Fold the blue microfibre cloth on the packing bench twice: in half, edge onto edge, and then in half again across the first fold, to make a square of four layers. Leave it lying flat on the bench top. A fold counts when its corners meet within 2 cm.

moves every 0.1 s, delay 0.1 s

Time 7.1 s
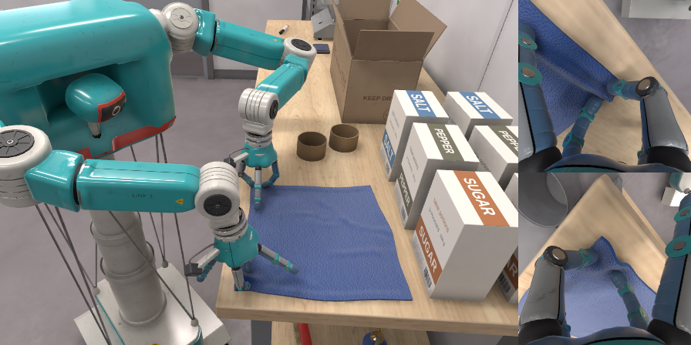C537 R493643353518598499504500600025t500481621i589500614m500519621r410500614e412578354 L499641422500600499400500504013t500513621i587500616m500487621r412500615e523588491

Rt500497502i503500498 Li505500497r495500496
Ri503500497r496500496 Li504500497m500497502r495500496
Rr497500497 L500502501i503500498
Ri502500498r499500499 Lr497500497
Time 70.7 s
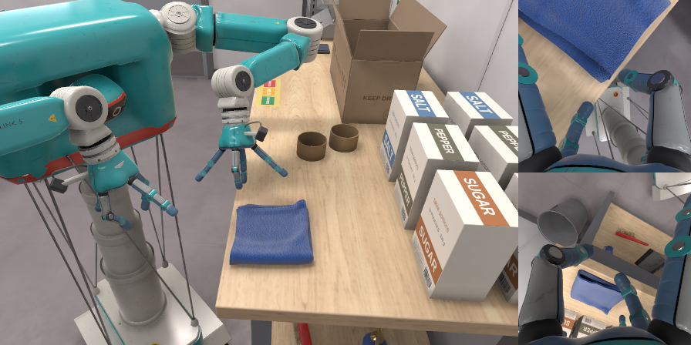C537 R443618369525596489539500592037t500475623i592500612m500526623r404500608e381557322 L490621407508589455489456411044t500529623i596500608m500471623r404500609e527570491

L504474510
L501490503
hold
L500499500
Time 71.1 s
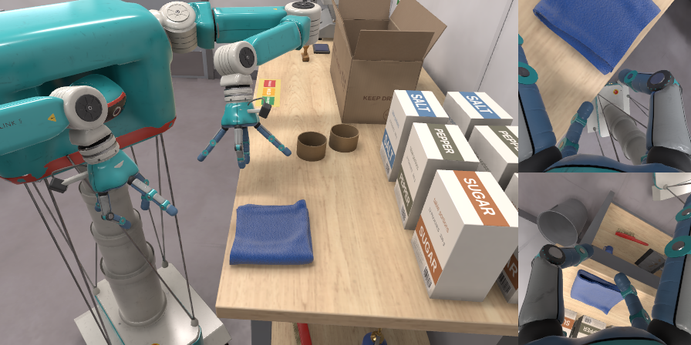C537 R443618369525596489539500592037t500475623i592500612m500526623r404500608e381557322 L491614410508589455489456411044t500529623i596500608m500471623r404500609e526565495

hold
hold
hold
hold
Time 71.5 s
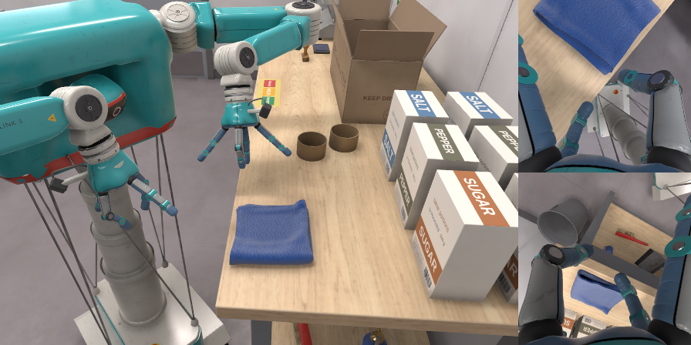C537 R443618369525596489539500592037t500475623i592500612m500526623r404500608e381557322 L491614410508589455489456411044t500529623i596500608m500471623r404500609e526565495

hold
hold
hold
hold
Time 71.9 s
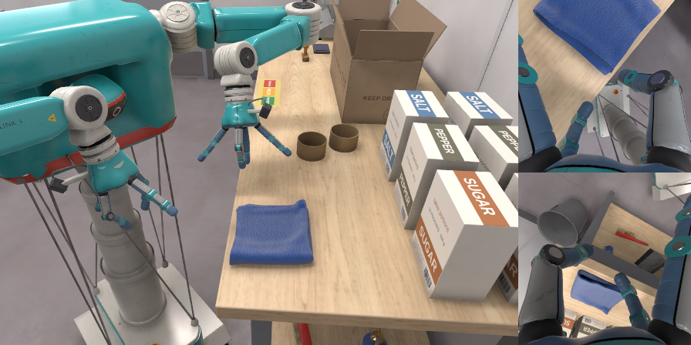C537 R443618369525596489539500592037t500475623i592500612m500526623r404500608e381557322 L491614410508589455489456411044t500529623i596500608m500471623r404500609e526565495

hold
hold
hold
hold
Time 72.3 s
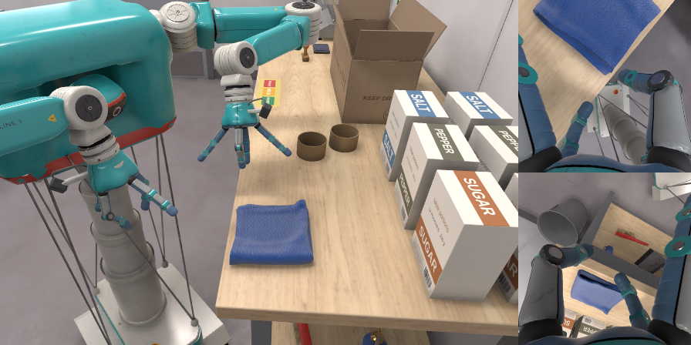C537 R443618369525596489539500592037t500475623i592500612m500526623r404500608e381557322 L491614410508589455489456411044t500529623i596500608m500471623r404500609e526565495

done
